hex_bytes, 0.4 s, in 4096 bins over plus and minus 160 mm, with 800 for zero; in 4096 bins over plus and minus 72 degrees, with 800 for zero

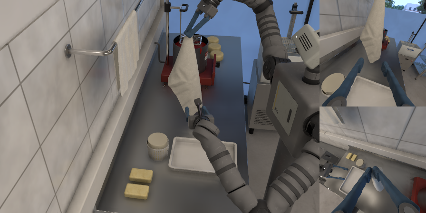R 120 655 1425, -61 75 -25, -37 2 93, 2. L 144 897 1161, -5 32 95, 100 0 6, 59. Camera 1168, -1 60 80, 100 2 0

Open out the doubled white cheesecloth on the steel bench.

8B974479A9498276C0FFF8097637DF7A2823821870
